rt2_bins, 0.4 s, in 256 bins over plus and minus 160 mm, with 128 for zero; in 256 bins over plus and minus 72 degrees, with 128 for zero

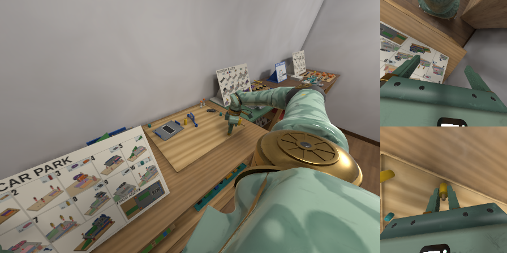R 295 -694 42, 0 0 -100, -36 93 0, 19. L 387 138 263, -1 -1 -100, -1 100 -1, 110. Base. Head -54 39. Camera 142 -70 543, 46 -63 -62, -81 -59 0

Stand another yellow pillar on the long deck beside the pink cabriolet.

0 129 130 133 128 128 128 255 128 128 128 128 128 128 0 128 128 128 128 128
